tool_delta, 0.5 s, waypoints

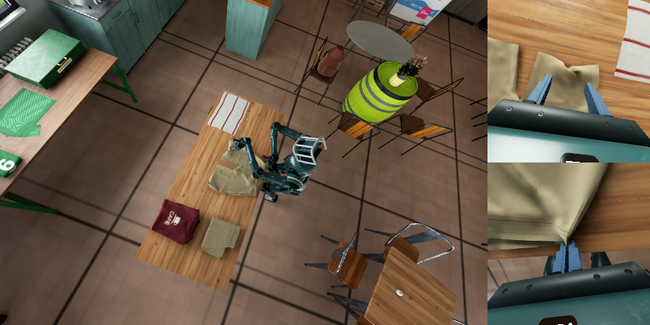R 525 1912 705, -10 99 4, 21 -2 98, 3. L 179 1768 825, -41 90 16, 38 1 93, 62. Base. Camera 2724, 14 93 35, 99 -15 0

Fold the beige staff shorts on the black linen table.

R501492500500500500499 L500500500 B501492500
